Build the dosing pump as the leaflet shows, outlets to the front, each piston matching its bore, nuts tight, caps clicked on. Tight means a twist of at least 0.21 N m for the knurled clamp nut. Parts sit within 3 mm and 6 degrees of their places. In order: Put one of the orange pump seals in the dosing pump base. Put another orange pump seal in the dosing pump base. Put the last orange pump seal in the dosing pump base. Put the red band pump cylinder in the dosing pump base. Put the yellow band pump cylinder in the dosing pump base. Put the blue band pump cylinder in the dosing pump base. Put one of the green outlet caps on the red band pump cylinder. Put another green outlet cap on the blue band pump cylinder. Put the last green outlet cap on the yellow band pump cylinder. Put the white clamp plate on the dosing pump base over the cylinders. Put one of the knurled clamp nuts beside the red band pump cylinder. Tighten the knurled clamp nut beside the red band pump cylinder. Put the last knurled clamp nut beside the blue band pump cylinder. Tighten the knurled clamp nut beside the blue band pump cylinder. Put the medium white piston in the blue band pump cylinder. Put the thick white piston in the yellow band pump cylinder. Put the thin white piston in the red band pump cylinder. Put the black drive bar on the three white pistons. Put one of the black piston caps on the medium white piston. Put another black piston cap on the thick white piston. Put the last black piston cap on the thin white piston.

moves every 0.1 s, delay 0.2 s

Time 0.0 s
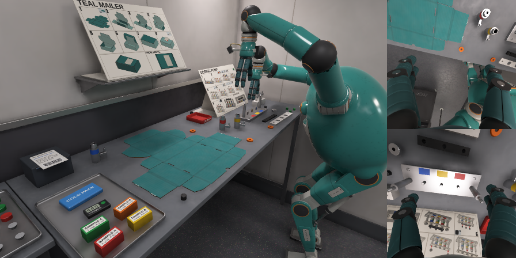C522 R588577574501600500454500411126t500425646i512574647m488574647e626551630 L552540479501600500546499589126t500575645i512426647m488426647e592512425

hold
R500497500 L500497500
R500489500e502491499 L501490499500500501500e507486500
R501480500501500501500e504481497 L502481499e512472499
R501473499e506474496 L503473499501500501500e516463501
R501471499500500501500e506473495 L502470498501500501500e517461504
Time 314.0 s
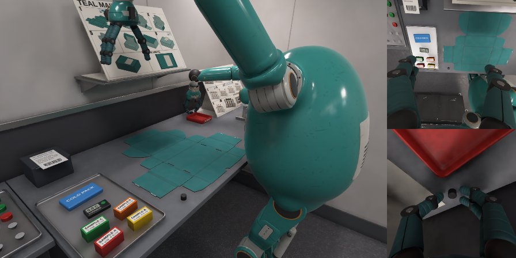C522 R495607586491596526405500468029t500477645i512522647m488523647e572542552 L450513425501600500562499578126t500575645i512426647m488426647e500467371

R501502501t500505500i500495500m500494500
Ri500495500m500494500
Rt500505500i500495500m500494500
Rt500505500i500495500m500494500
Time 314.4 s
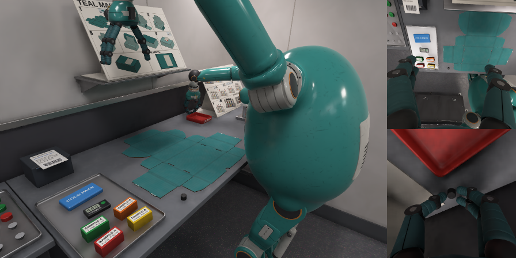C522 R494607586491596526405499468016t500483645i512517646m488516647e572543552 L450513425501600500562499578126t500575645i512426647m488426647e500467371

Rt500499500m500499499
Rt500503498i500498499m500496498
Rt500511495i500493497m500491496
R501501500t500519491i500489495m500486494
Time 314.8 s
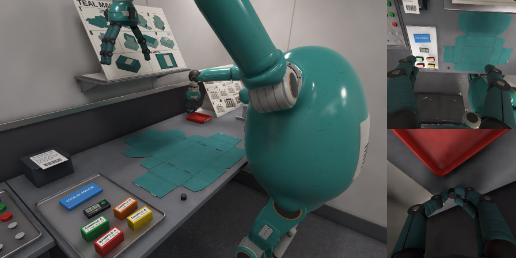C522 R494607586491596526405499468010t500486646i512513647m488512648e572543552 L450513425501600500562499578126t500575645i512426647m488426647e500467371

R501494500t500519491i500487495m500485494
R501486498
R502477494t500510496i500490496m500491496
R504474487t500507498i500489496m500493497
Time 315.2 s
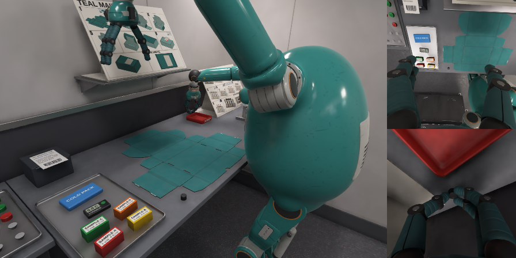C522 R495607586491596526405500468005t500489644i512512646m488510646e572542552 L450513425501600500562499578126t500575645i512426647m488426647e500467371

R507473478
R510476471
R510481473t500510496i500488495m500492497e511489508
R507487479t500512495i500486495m500491496
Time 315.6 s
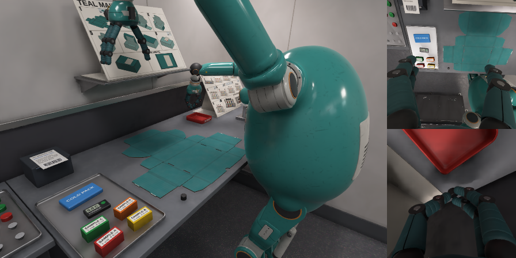C522 R496596581491596526405500468003t500490644i512512646m488508646e576538556 L450513425501600500562499578126t500575645i512426647m488426647e500467371

R503493489t500514493i500485493m500489495
R501498496t500509496i500488495m500493496
Rt500508496
hold
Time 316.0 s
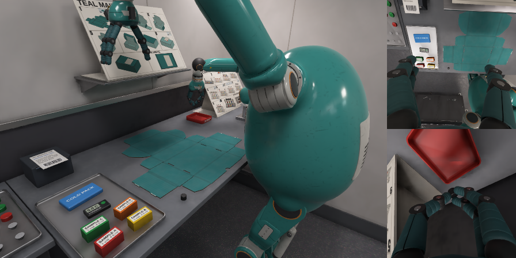C522 R499590571491596526405500468002t500491644i512512646m488508646e580534558 L450513425501600500562499578126t500575645i512426647m488426647e500467371

hold
R506501494500496503500
R514503488500491505500
R520504484500487507500
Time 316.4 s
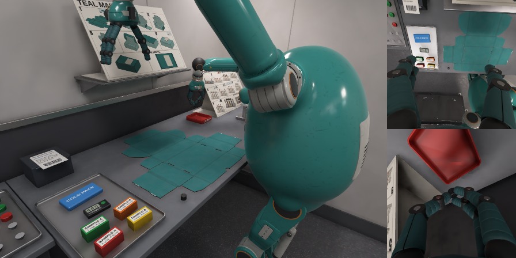C522 R500590571491596526405500468002t500491644i512512646m488508646e580534558 L450513425501600500562499578126t500575645i512426647m488426647e500467371

R522503482500485509500t500509496i500487495m500492497
R523503481500485509500t500511495i500486494m500491496
R523503480499485509500t500513494i500484493m500489495
R522504479499484509500t500511495i500485494m500491496
